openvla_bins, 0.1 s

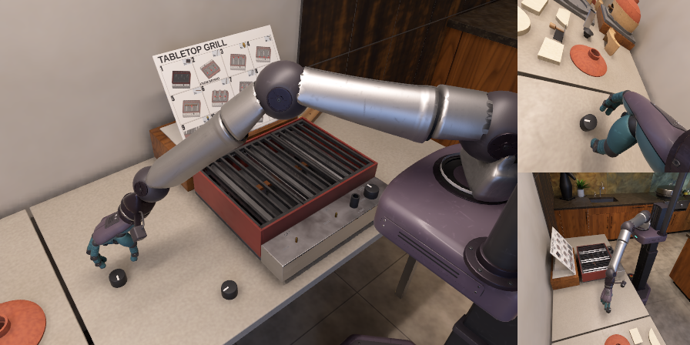R -333 205 945, 0 77 64, -99 10 -12, 55, tips 15 12 124, 24 82 125, 6 82 125, -10 40 66, -21 39 59. Base. Camera 833, 1 -77 -64

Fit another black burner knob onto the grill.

126 131 128 127 126 126 147 128 128 128 128 128 128 128 128 128 128 128 128 128 128 128 128 128 128
